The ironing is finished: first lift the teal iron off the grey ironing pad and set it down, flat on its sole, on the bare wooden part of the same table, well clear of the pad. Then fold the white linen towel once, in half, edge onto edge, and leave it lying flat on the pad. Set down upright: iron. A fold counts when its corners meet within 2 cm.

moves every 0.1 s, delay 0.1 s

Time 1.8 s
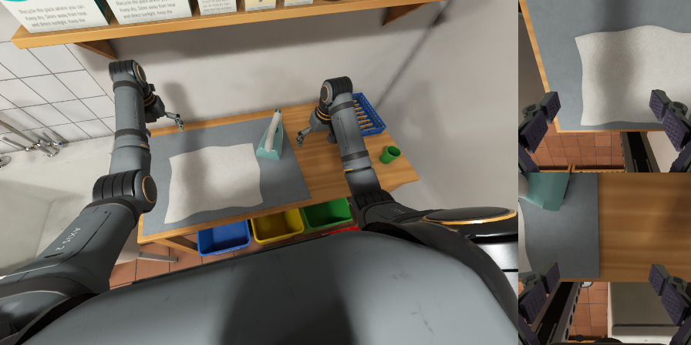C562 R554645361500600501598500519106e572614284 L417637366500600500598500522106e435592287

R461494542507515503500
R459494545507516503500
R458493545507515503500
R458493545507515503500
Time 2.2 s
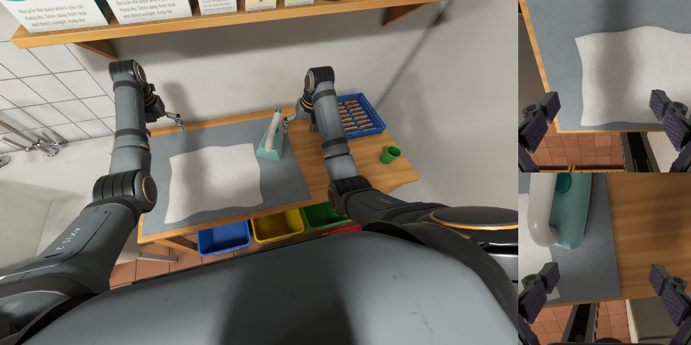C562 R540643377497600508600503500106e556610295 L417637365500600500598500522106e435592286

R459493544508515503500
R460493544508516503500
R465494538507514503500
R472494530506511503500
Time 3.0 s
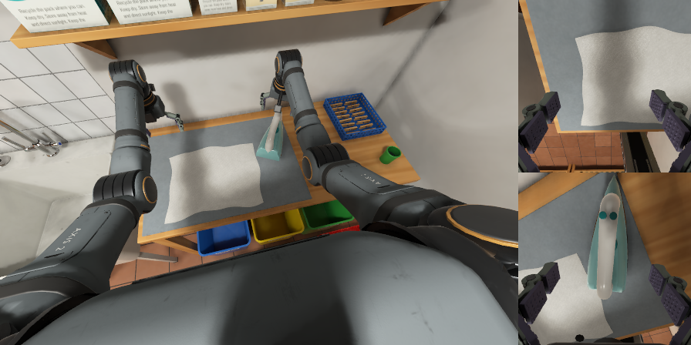C562 R522641397496598520597509477106e542597307 L418637365500600500598500522106e436593286

R501499499500500500500
hold
hold
hold
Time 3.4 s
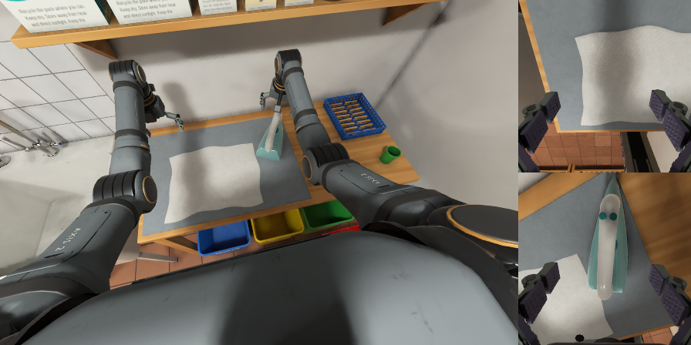C562 R522641398496598520597509477106e542597307 L417637365500600500598500522106e435593286

hold
hold
R501498497
R501498496
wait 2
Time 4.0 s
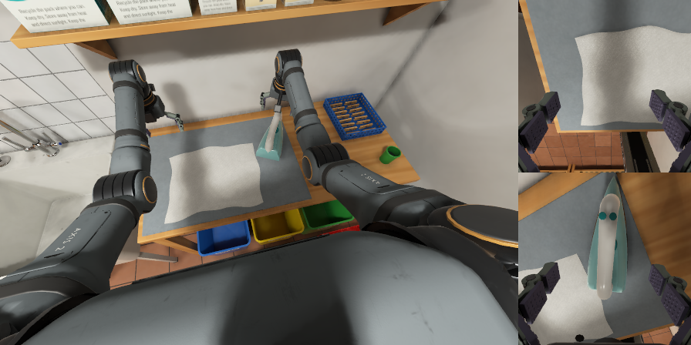C562 R522641397496598520597509477106e542597307 L417637365500600500598500522106e435593286

hold
R500509500500500500464
R500521502500501500500
R499532504
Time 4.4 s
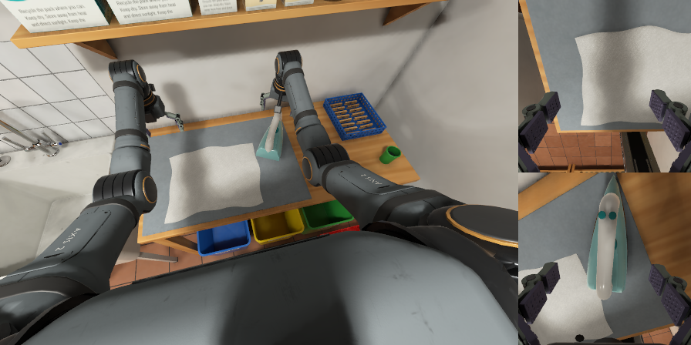C562 R522642397496598520597509477106e542598307 L418637365500600500598500522106e435593286

R499535505
R499534505
R499530505
R499525504
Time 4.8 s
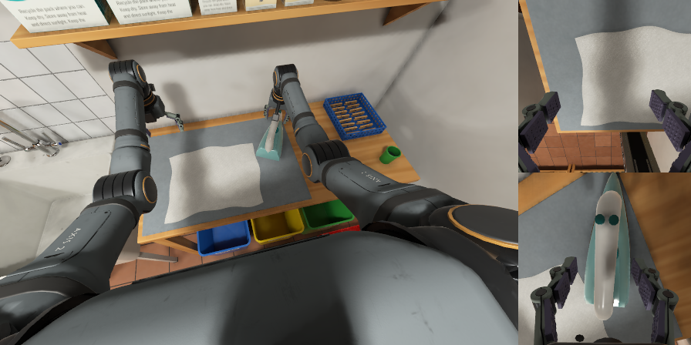C562 R522656400496598520597509476070e542595308 L418637365500600500598500522106e436593286

R500520503
R500512501
hold
hold
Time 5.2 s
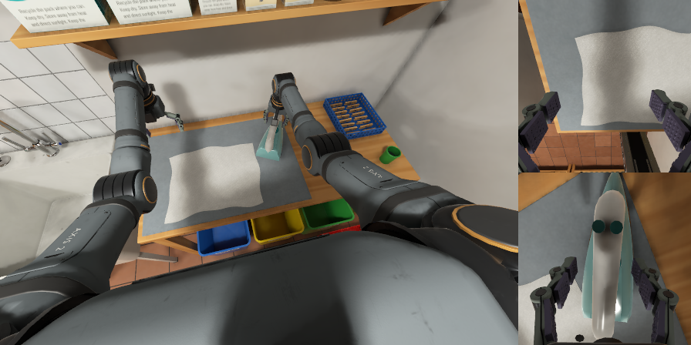C562 R521661401496598520597509476070e541592311 L418637365500600500598500522106e436593286

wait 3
R500498497500500500460
R501498497500500500460
R501498497500500500460
hold
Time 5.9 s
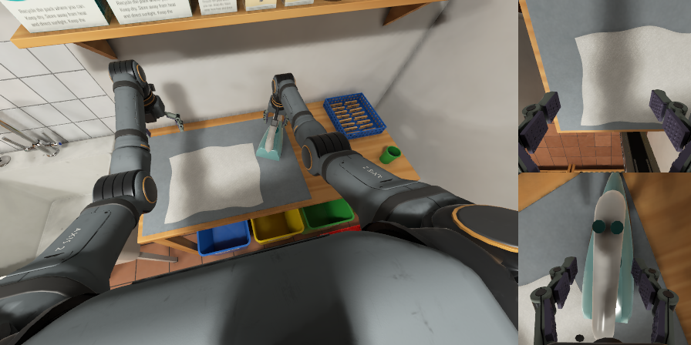C562 R521661401496598520597509476067e541592311 L418637365500600500598500522106e436593286

R500498498501500500460
R500498498501500500460
R500499498500500500462
hold
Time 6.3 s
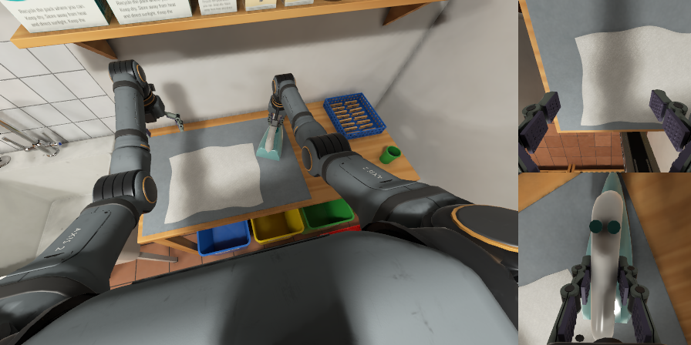C562 R521661401496598520597509476028e541592310 L417637365500600500598500522106e435593286

hold
hold
hold
R500486498
R503474497
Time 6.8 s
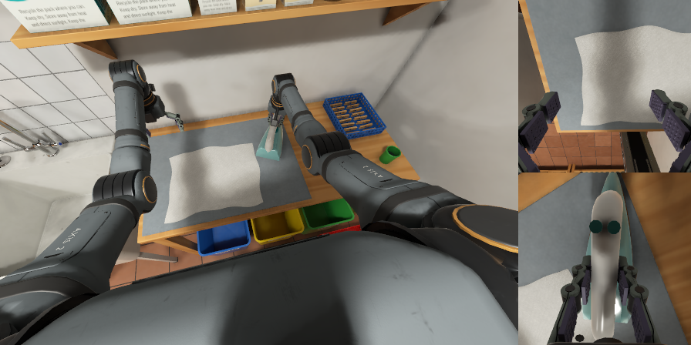C562 R521661401496598520597509475028e541592311 L417637365500600500598500522106e435592286

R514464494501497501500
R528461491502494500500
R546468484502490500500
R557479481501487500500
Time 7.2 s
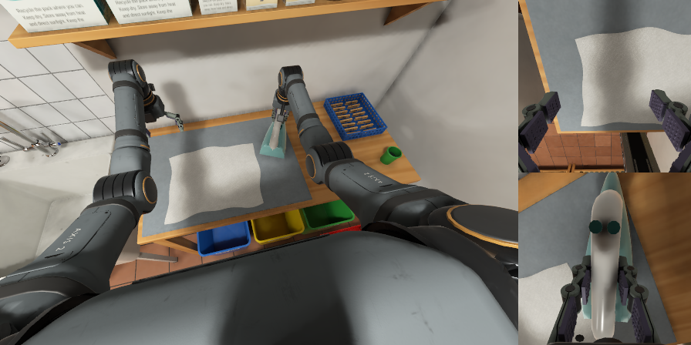C562 R527653398494598520597510480028e545597306 L418637365500600500598500522106e436593285

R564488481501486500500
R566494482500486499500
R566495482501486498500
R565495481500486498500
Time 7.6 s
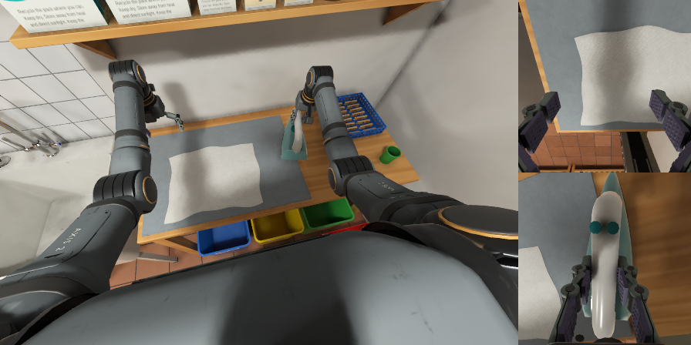C562 R547650393490598519599510496027e559604302 L417637365500600500598500522106e435593286

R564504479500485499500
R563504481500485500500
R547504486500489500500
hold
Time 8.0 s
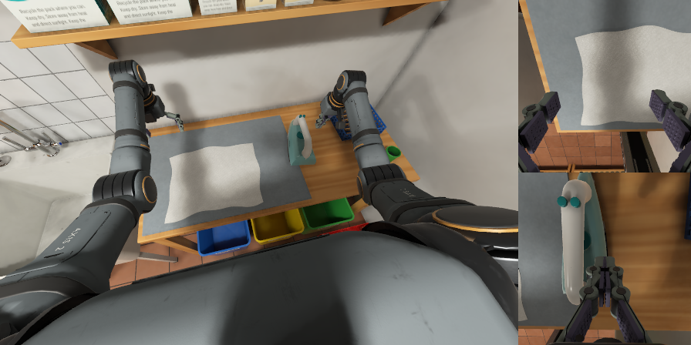C562 R571651387488598518598510515000e579604296 L417637365500600500598500522106e435592287

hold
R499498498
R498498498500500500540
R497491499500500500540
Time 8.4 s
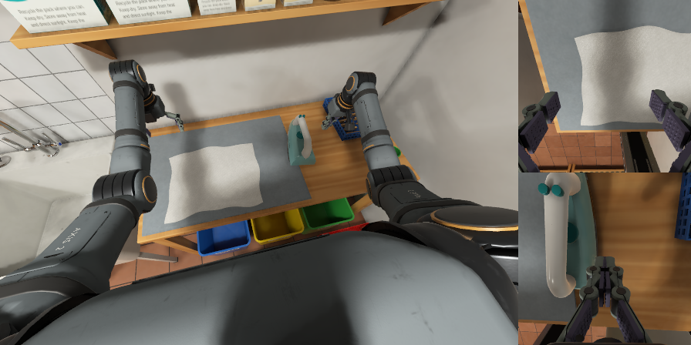C562 R573651387488598517598510517000e581604295 L417637366500600500598500522106e435592286

R496482499500500499540
R485475503499502497540
R471475506497503494540
R458480510496505492540
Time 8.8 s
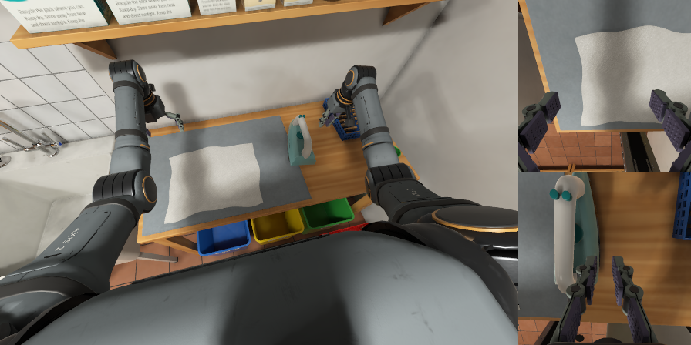C562 R568645388490598516599507515033e577603298 L417637366500600500598500522106e435592287

R451487511495505491537
R455492510495505491500
R464495507496504493500
R478496504498502495500
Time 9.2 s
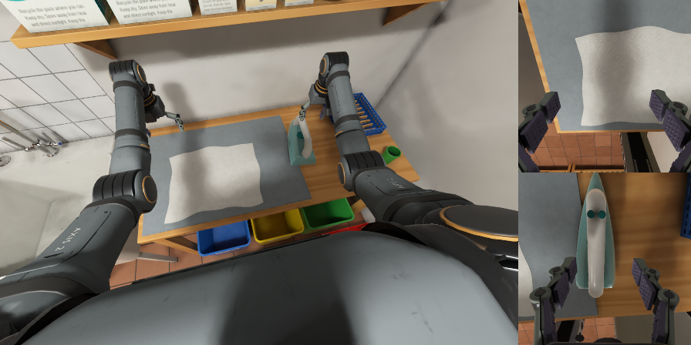C562 R556642391500599511600499510070e565601304 L418637365500600500598500522106e436592286

R490498501
hold
hold
hold
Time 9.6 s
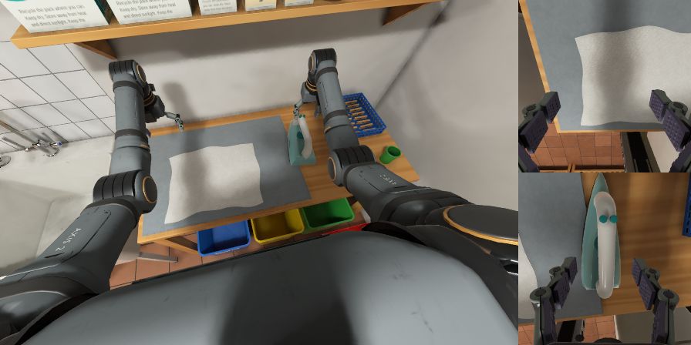C562 R551642393503599510600496509070e558599307 L417637365500600500598500522106e435593286

hold
R499498498
hold
R500505499
R501517501
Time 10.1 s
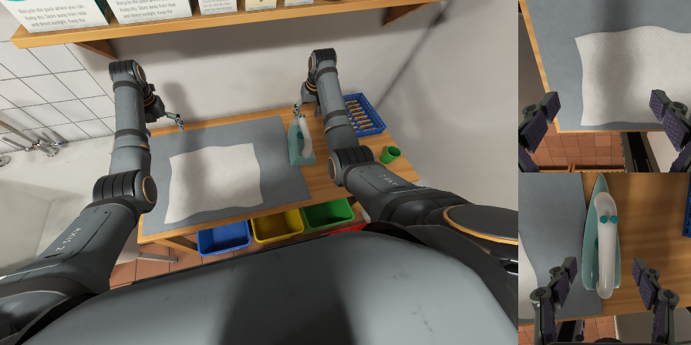C562 R551641393503599510600496509070e558599306 L417637365500600500598500522106e435592286

R501528502500499500500
R502535503500498500500
R501535503
R501532502
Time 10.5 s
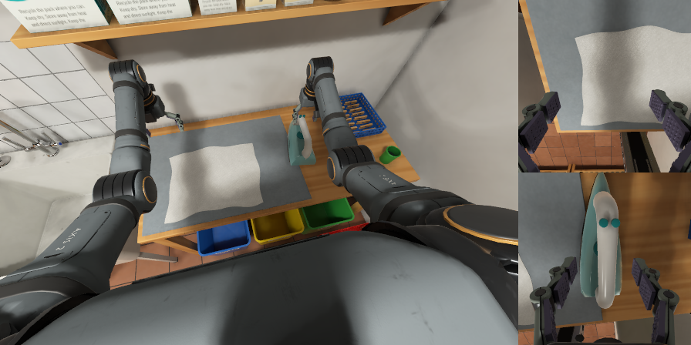C562 R551649394503599510599496510070e557599307 L417637365500600500598500522106e435593286

R501527501
R501523501
R501516500
hold
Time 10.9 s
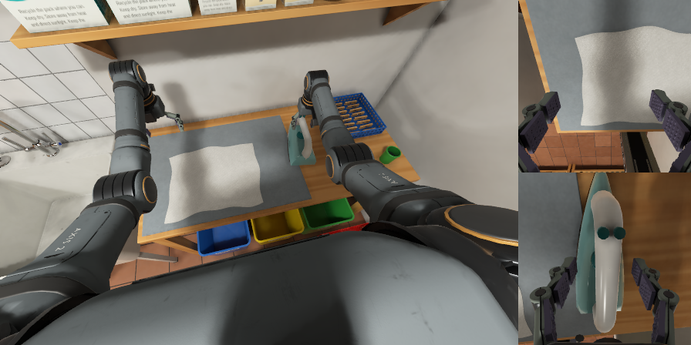C562 R552660395503600509599496511070e556598308 L417637365500600500598500522106e435593286

R500502499
R500499498
hold
hold
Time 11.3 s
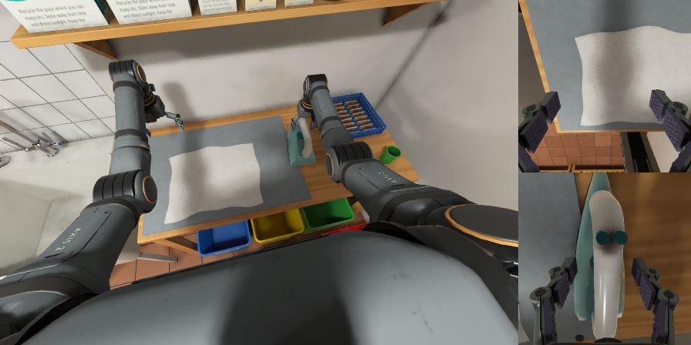C562 R552663395503599510599496511070e556597308 L417637365500600500598500522106e435593286

R500498498500500500460
R500498498500500500460
R500498498500500500460
R500499498500500500460
R500499498500500500460
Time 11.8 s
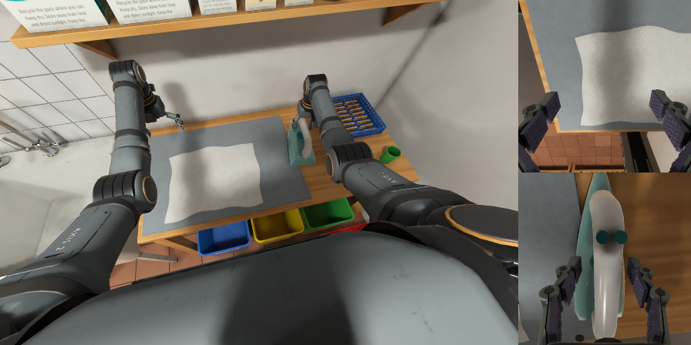C562 R552663395503599510599496511053e556597308 L417637365500600500598500522106e435593286

R500499498501500500460
hold
hold
hold
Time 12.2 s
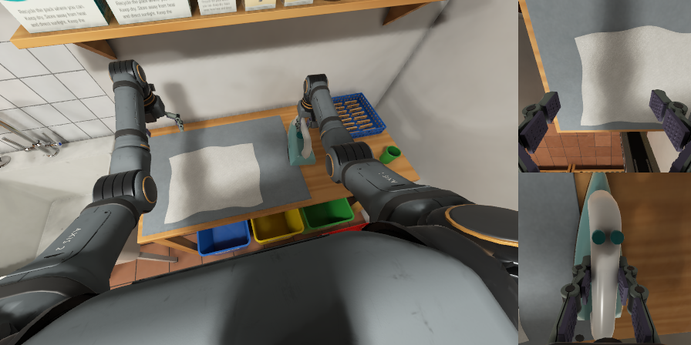C562 R552663395503599510599496511028e556598308 L417637365500600500598500522106e435592286

hold
R499486498
R502475497500499500500
R513464496500498500500
R527461495501496500500
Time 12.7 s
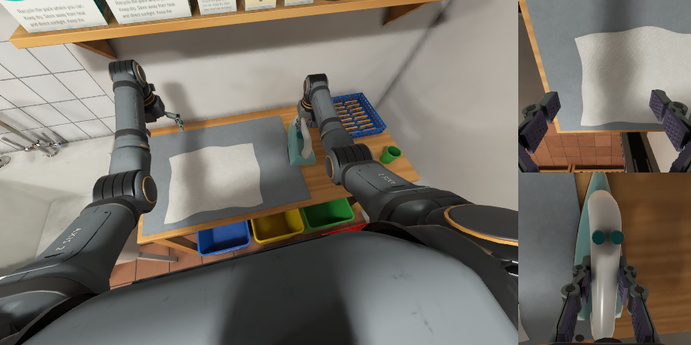C562 R552661394503599510599496511028e557598306 L417637365500600500598500522106e435592286

R544467491501495500500
R556478489501493500500
R563488488500493499500
R562495489500492499500
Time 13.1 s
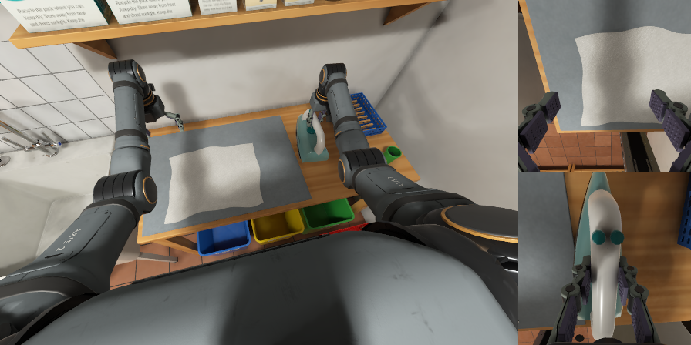C562 R564652393501599510599497517028e566600304 L418637365500600500598500522106e435593286

R551504491500494499500
R536513492500496499500
R519519494
R507520496
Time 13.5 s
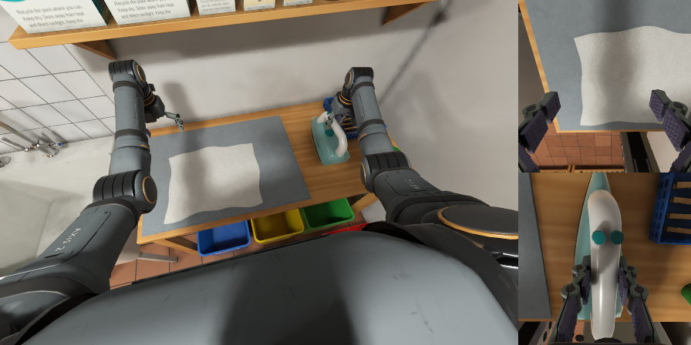C562 R582655390501599511597496525028e576599301 L417637365500600500598500522106e434593286

R500516497
R498510497
R498503497
hold
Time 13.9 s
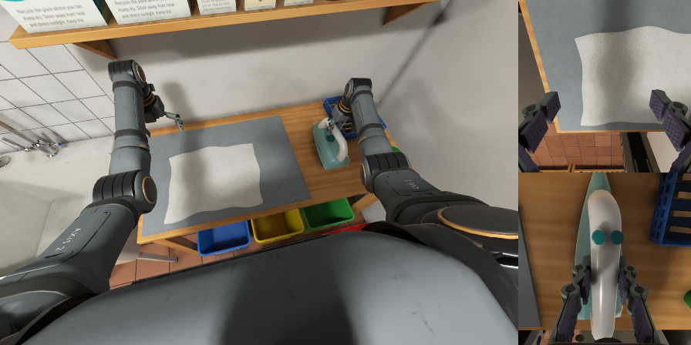C562 R585663390502599511597496525028e576599301 L417637365500600500598500522106e435593285

hold
hold
hold
R500500497500500501540 L499501495501504499464
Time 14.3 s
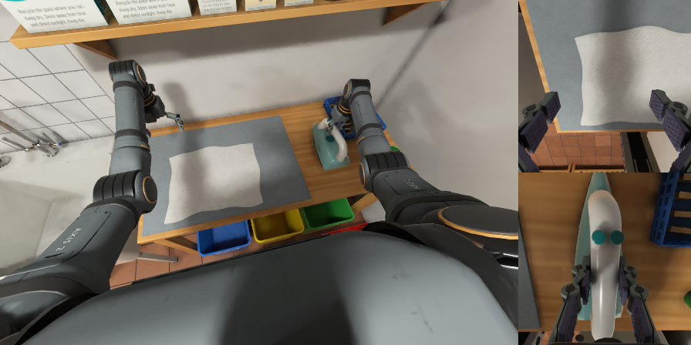C562 R585663390502599511597495525028e576599302 L417637365500600500598500522106e435593286

R500500497500500501540 L498504493502508499500
R500500497500500501540 L496507489503512498500
R501497497500500500532 L496510488504514498500
R500485496 L496511488505516497500
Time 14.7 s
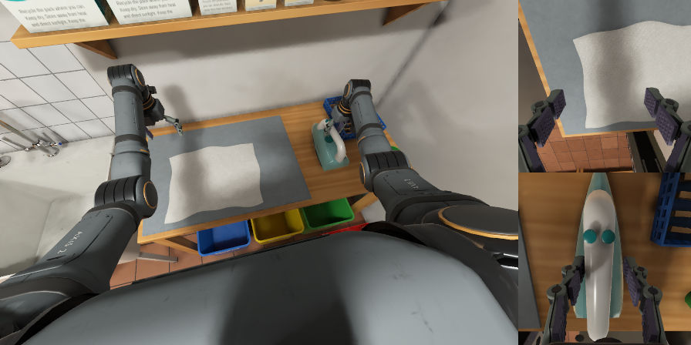C562 R585663390501599511597496525062e576599303 L417639363502600503599498510084e434597283

R499470495 L496512487505517497500
R498456494 L495511487505518497500
R496450492500499500500 L495511486504518497500
R488453488500494502500 L495511486504518497500
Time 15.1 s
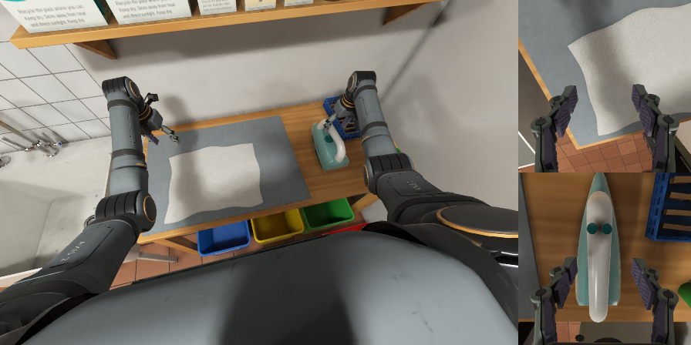C562 R585653389502599511597495525070e578599301 L416643360506600507600495492070e433601278

R477461485500489503500 L496511486504517497500
R466476483501483504500 L495511487505517497500
R459489482501479505500 L495512487505517496500
R456497481502477505500 L495512487505518496500
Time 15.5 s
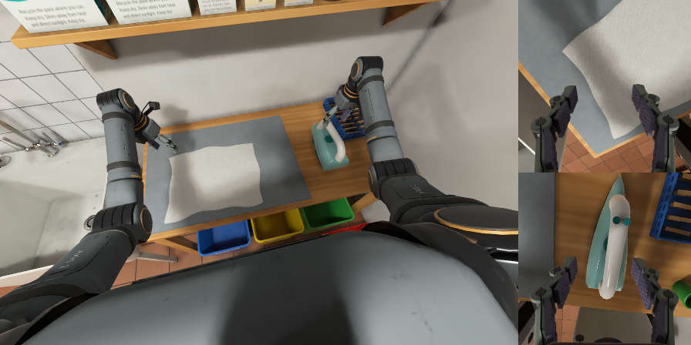C562 R577641385498599512593498538070e581601299 L414647356511599510596492471070e430605273

R454500481502477506500 L496512487505518497500
R454500481502477506500 L496511487505518497500
R455500482502477506500 L496511487505517497500
R455500482502477506500 L496511487504517497500
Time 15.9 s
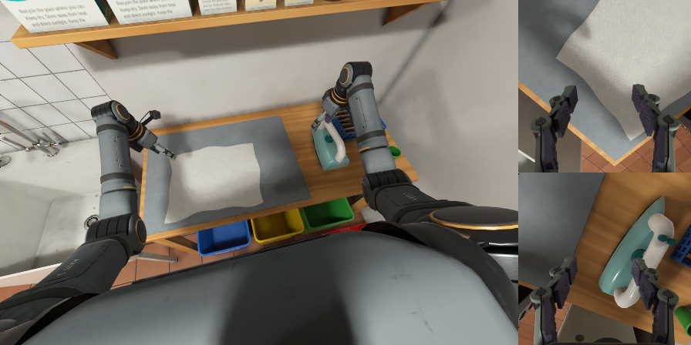C562 R560641379487598513577502564070e578607293 L413652352518597513586491449070e426609267

R455501481502477505500 L496511487504517497500
R455501481502477505500 L496511487505517497500
R456503482502477506500 L496511487505517497500
R456505482502477506500 L496512486505518497500
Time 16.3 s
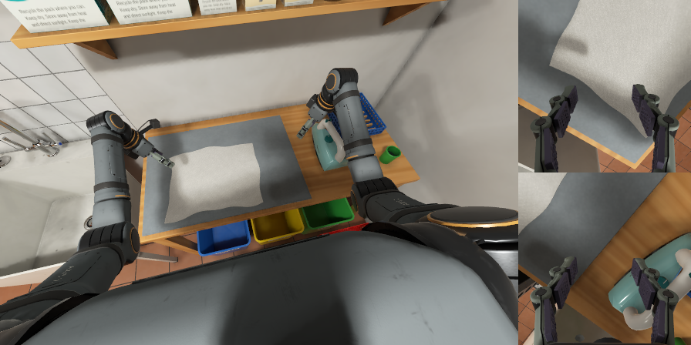C562 R545642373478597511557504582070e572611290 L411656348524596514573491432070e423610262

R457509482502477506500 L496511487505518497500
R457514481502478505500 L496511487505518497500
R456519482502478505500 L496511487505517497500
R456524481502478505500 L496511487505517497500
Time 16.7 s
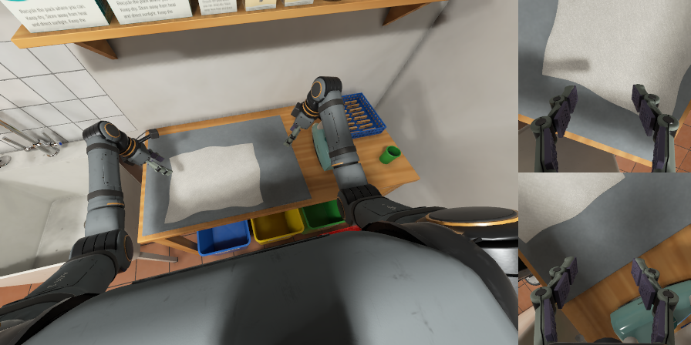C562 R532646368471595507536504593070e565614288 L410660344530594514559493420070e420611260

R456528481502477506500 L497512486504517497500
R457530481502477506500 L496511486504517497500
R457531482503477506500 L497511487505518497500
R457532482503478505500 L497510488505517497500
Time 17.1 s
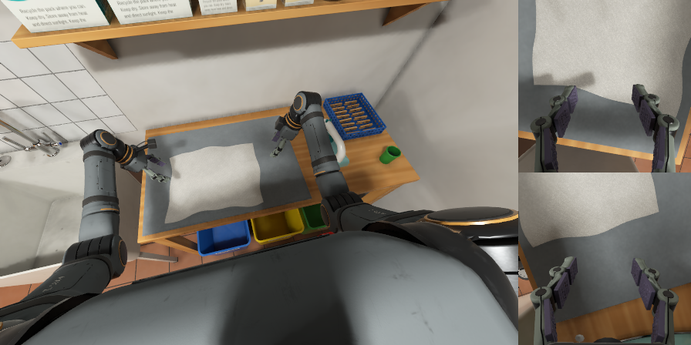C562 R517656362464593500509504600070e556617284 L409664340536593512541496409070e418611257

R459532482503479505500 L497509488504516497500
R465526485502482504500 L498507490503513498500
R474520488502486504500 L499505492503510499500
R486510493501492502500 L500503495
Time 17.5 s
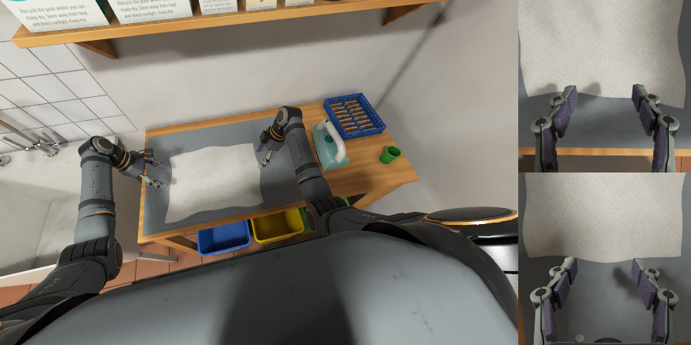C562 R504666357460591493484501599070e546618282 L408668337541591509524499403070e416611256

R495504496
R500500498
hold
hold
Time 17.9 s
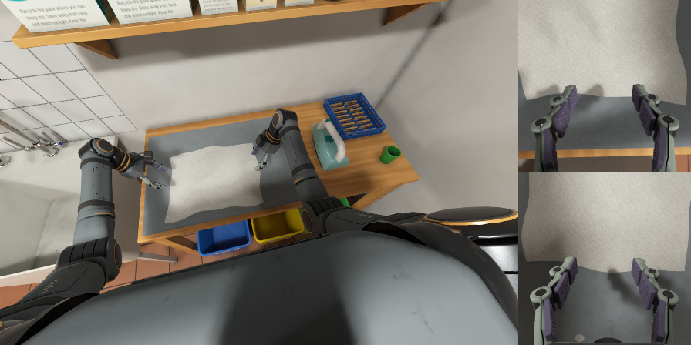C562 R501668356459591491480500598070e544617281 L408668336541591509521500402070e416611255

hold
hold
L501498499
R501499500 L502497498
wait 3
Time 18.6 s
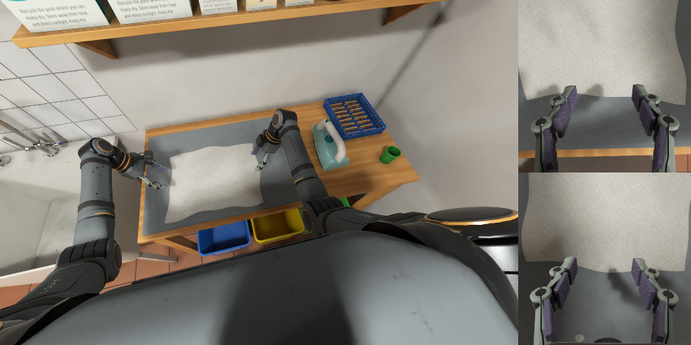C562 R501668356459591491480500598070e544617281 L408668336541591509521500402070e416611255

hold
R497510498 L505510500
R493522498 L509522501
R489533497 L513533503
R488537498 L513536504
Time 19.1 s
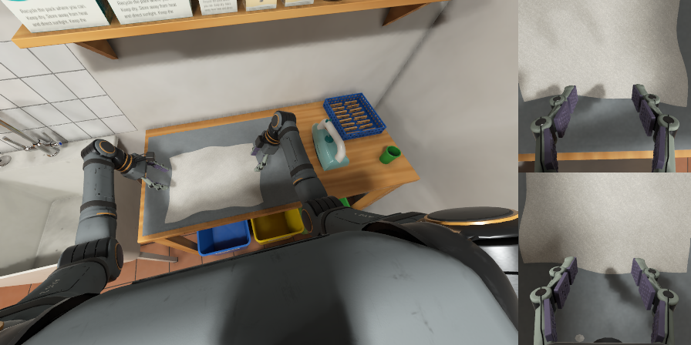C562 R499673356459591491480500598070e542617282 L409673336541591509521500402070e418611257

R491535498 L510534503500500500500
R495530499 L507529501
R499523498 L504523499
R500517498 L503517499
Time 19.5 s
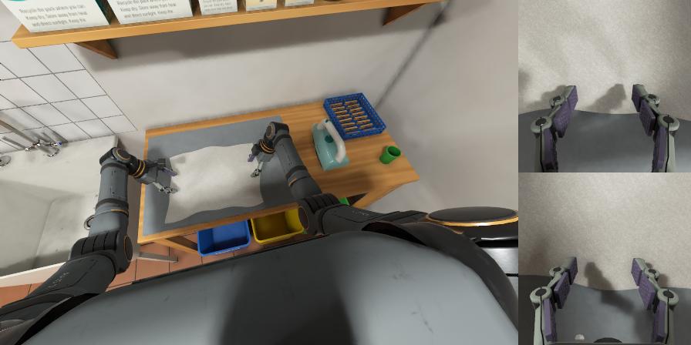C562 R496685355459591491480501598070e541616283 L412684337542590508521500402070e421611260

R501510499
L501504498
hold
hold
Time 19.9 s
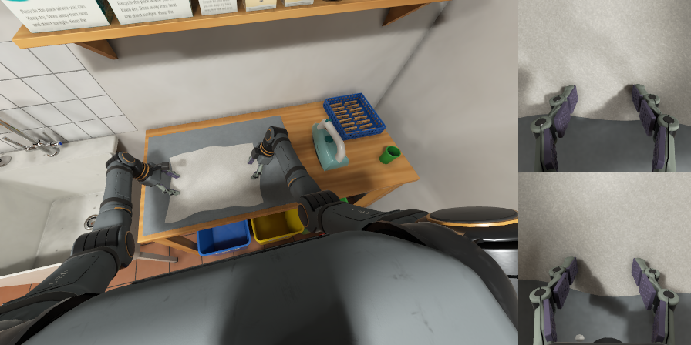C562 R496688356459591491480500598070e541615285 L413688337542590509521500402070e421610262

hold
R501501499501500500460 L500500500499500500490
R501500499501500500460 L500499500499500500490
R501500499501500500460 L500498500500500500490
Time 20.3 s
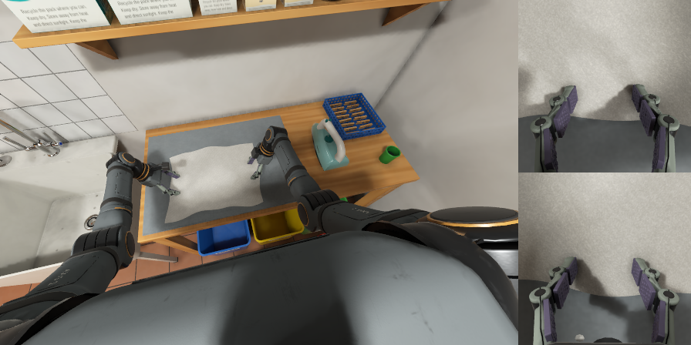C562 R495688356459591491480501598070e540615286 L413688338542590509521500402070e421610262

R501499500
R501500500501500500460 L501498499500500500490
R500501501501500500490 L501499499499500500490
R501503501501500500490 L501500500499500500490
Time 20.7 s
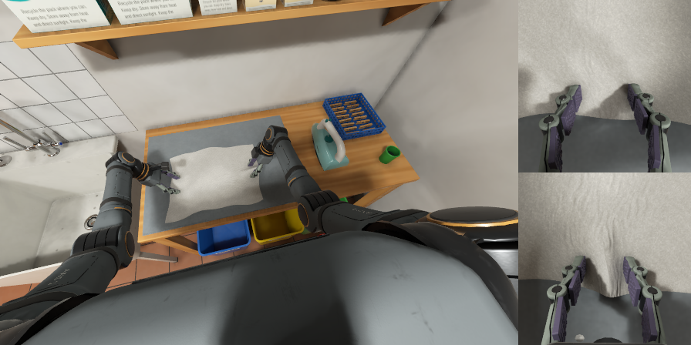C562 R496687356459591490480501598041e540615286 L412687338542590509520500402056e421610262

R501503501501500500490 L501500500500500500490
R501503499501500500464 L501501499500500500490
L501501498500500500490
L501501498500500500490
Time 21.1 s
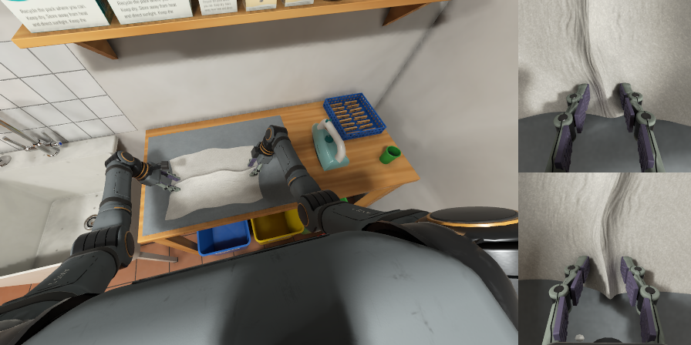C562 R496687356459591491480500598044e541615285 L412687337542590509520500402037e421610262

L501501499500500501490
L501501500500500501490
L501501500500500500490
L501501500500500500491
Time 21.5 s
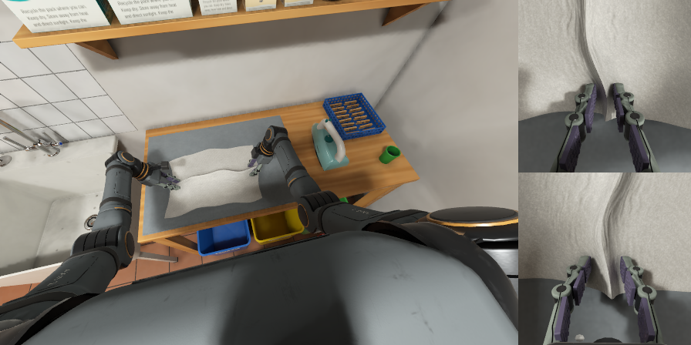C562 R496687356459591491480500598036e541616285 L412687338541591509520500402019e421610262

R500500500500500500500 L500500500500500500493
L500499500500500500495
hold
R501499498
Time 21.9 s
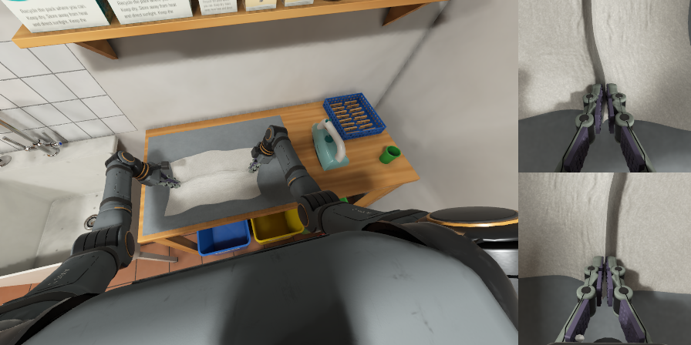C562 R496687356459591491480501598002e541615284 L412687337542591508520500402003e421610262

hold
R501498499 L501498499
R502488501 L502488501501500501500
R503475504502500500500 L503474504
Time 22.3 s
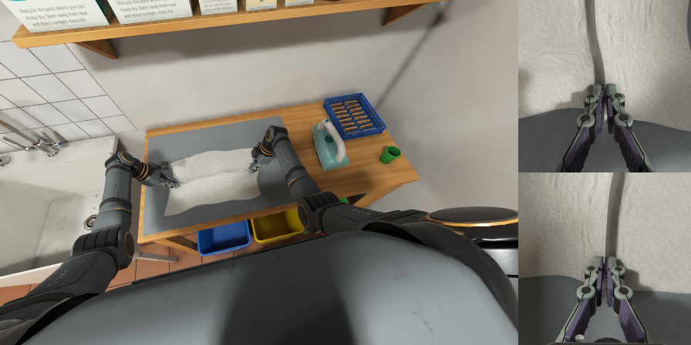C562 R496687355459591491480501598002e541616284 L413687337542590509520500402003e421611261

R507462513504500501500 L506461512504500501500
R511455522507499502500 L510455522507500502500
R515453531509499503500 L514453531510500502500
R518453538511499503500 L517453537511500502500
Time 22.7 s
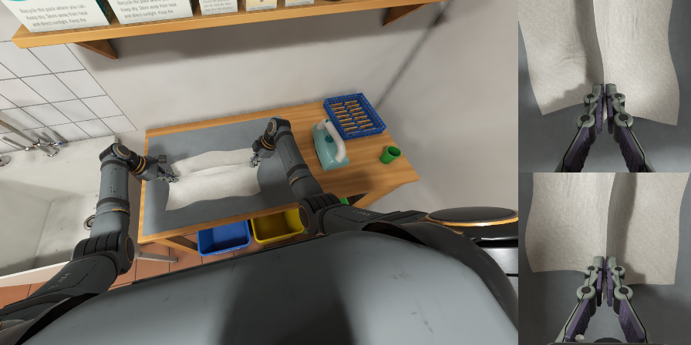C562 R497676359458591495480496598002e542616284 L414677341540591512520504402003e421612259

R518454540512500503500 L518453539511499502500
R519454541512500503500 L518453540512499502500
R518454540512500503500 L517453539512499503500
R518454539512499503500 L517454538512500503500
